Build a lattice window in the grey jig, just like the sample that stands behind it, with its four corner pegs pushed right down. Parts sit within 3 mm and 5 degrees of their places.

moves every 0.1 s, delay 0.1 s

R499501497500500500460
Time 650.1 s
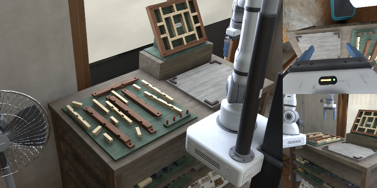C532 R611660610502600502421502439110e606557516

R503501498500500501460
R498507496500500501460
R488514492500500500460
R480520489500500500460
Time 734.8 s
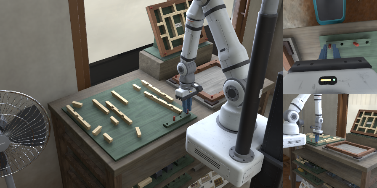C532 R559727583509599490421500438017e573575562

R501501498500500500482
hold
hold
hold
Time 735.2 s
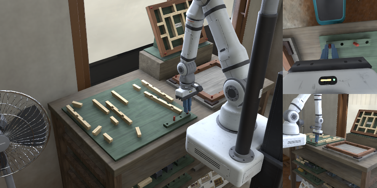C532 R559727583509599490421500438009e573575562

hold
hold
R501493499
R501484499
R505473501500499500500
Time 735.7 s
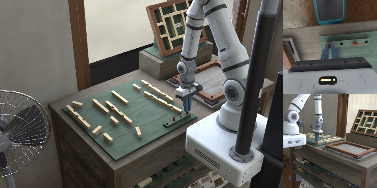C532 R559725583509599490421500438008e574574561

R512468506500498500500
R524470517500495500500
R536476526500492500500
R543484532500491500500
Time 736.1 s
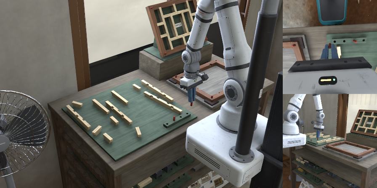C532 R566712588509599490425500434008e584567552

R546491534500491500500
R548497535500490499500
R548500535500490499500
R548501535500490499500
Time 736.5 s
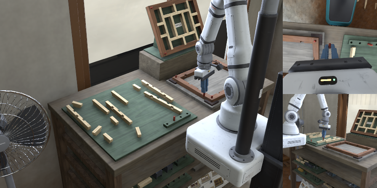C532 R584709602510599491434500425008e595565554

R549501535500490500500
R549502535500490500500
R549502535500490500500
R548502536501490499500
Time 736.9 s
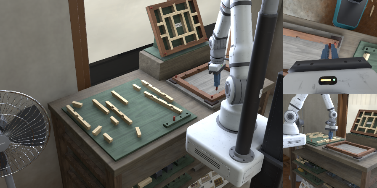C532 R603709617511599492446499416008e604568561

R548501535501490499500
R548502535500490500500
R548502535500490500500
R548502535500490500500
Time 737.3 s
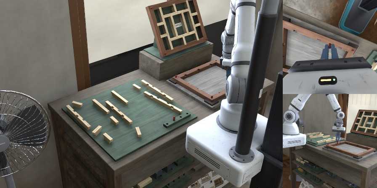C532 R622708632512599494458500409008e612573569

R548502535501490500500
R548502534501490500500
R548503534500490500500
R547504534500490500500
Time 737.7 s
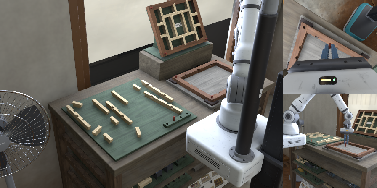C532 R641709647513599496471500404008e622580577

R546505534500490500500
R542506530500491500500
R536509525501493500500
R525514517501495500500
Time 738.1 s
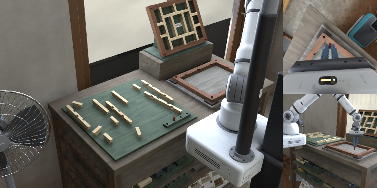C532 R658710661514599497484499401008e631590585

R516517509501497500500
R507515503500498500500
R503511499
hold
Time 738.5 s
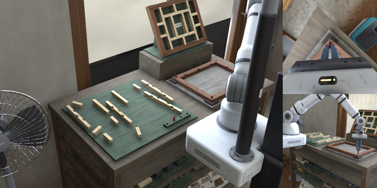C532 R664716665514599498488500401008e636597589

R501503498
hold
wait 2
R502501498501500501500
R502503498
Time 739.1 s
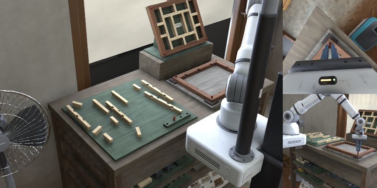C532 R664717665514599498488500401008e636598590

R502504498500500501500
R501506498
R501506498
R501506498
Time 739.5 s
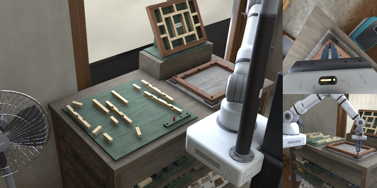C532 R664719665513599498488500401008e636598590

R502506499
R502507499
R501507498
R501507498
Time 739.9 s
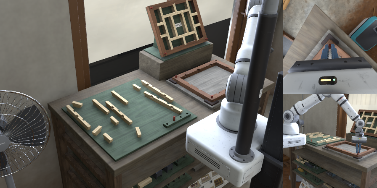C532 R664721665513599498488500401008e636600591

R501506498
R501507499
R501506499
R502505499
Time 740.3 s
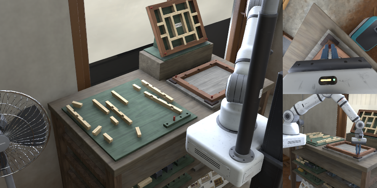C532 R664724665513599498488500401008e637601592

hold
hold
R500500497500500500500
hold
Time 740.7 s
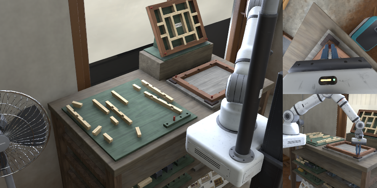C532 R664724665513599498488500401008e637602592

R500500498
hold
R500500498500500501514
R500500498500500501509
hold
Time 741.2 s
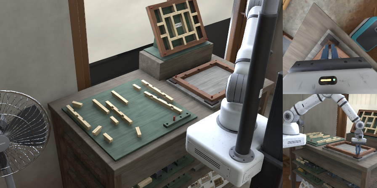C532 R664724665514599499488500401008e636601592

hold
hold
hold
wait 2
R502494499
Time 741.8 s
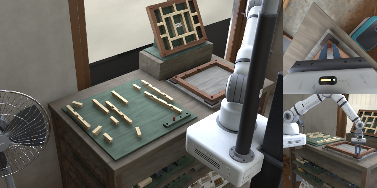C532 R663724665514599499488500401017e636601592

R500487499500501501500
R490481497500505502500
R476482495500509502500
R463486493501514502500
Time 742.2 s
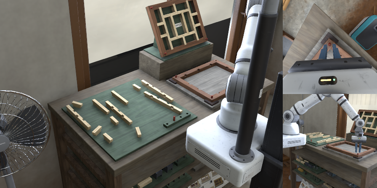C532 R662719665513599498485500401017e635598590

R456491491501518503500
R453495489501519504500
R453498488501519504500
R453500487501519504500
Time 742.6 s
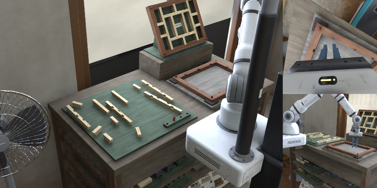C532 R644714662509600497462501407017e627591587

R454500486501519504500
R455501485502519503500
R456501484502519503500
R456500483502519503500
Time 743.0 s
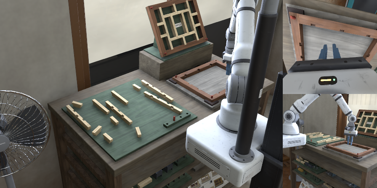C532 R624715656504600498438501422017e618586584

R457500481502519503500
R458500479503519503500
R458500478503519503500
R459500477503519503500
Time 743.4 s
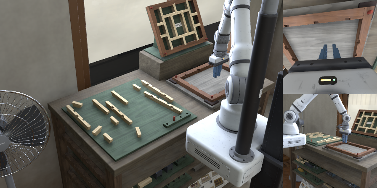C532 R605715649501600501418501442017e609580579

R461500476502519503500
R462500473502519502500
R463500472503519502500
R464500471504519502500
